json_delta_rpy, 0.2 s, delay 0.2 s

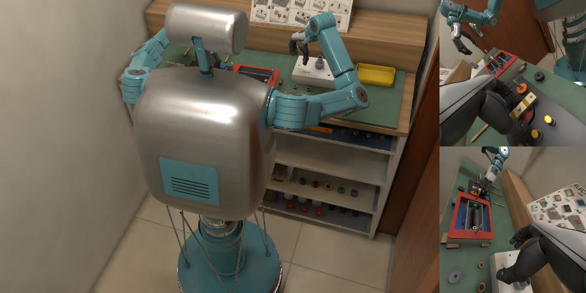R 570 -171 965, 0 0 -100, 71 71 0, 60, tips 15 9 124, 21 84 126, 4 84 125. L 581 229 849, -5 1 -100, 15 99 1, 54, tips 15 -12 125, 21 -81 126, 4 -81 125. Base. Camera -765 -413 1984, 60 29 -74, 32 -94 -10

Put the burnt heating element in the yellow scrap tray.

{"left": {"position": {"x": -0.1, "y": 0.0, "z": 5.3}, "grip": 0.56}}
